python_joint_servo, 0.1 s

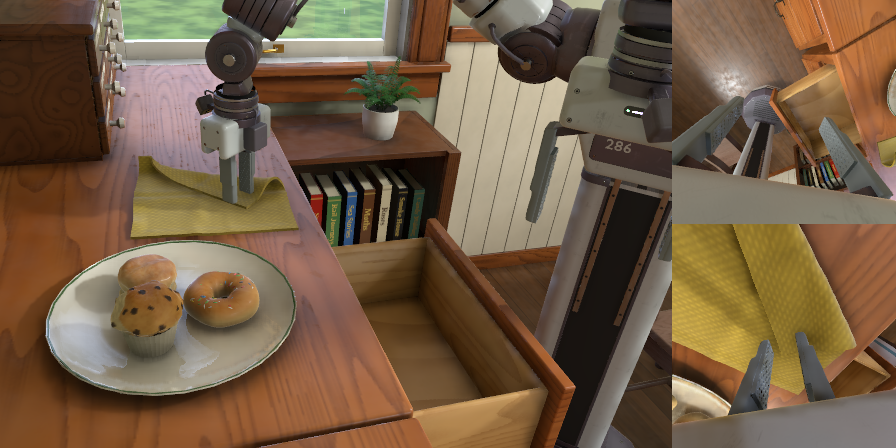R joints -24 131 -18 101 -37 28 29, 378 -556 918, 0 0 -100, -100 3 0, 30. L joints 133 -9 -116 68 -77 51 163, 513 -47 1108, 0 0 -100, 0 -100 0, 104. Torso joints 663. Camera 1045 -46 1369, -77 -39 -51, -48 87 6
right.servo_j([-0.418, 2.284, -0.323, 1.761, -0.638, 0.492, 0.512])
right.gripper.move(0.030)
left.servo_j([2.324, -0.152, -2.030, 1.193, -1.346, 0.895, 2.840])
left.gripper.move(0.104)
torso.move(0.663)

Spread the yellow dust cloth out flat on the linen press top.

right.servo_j([-0.435, 2.273, -0.317, 1.760, -0.634, 0.476, 0.513])
left.servo_j([2.324, -0.149, -2.028, 1.196, -1.346, 0.893, 2.842])
